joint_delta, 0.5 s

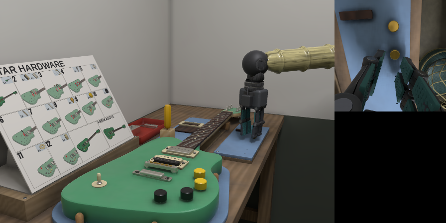R joints 138 89 38 119 -92 -86 -34, 548 -542 44, 0 0 -100, -90 45 0, 30. Torso joints 634. Base. Camera 469 568 379, 32 -92 -24, -94 -33 0

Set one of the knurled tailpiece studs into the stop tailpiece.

R494501494501494510501494 B500500500
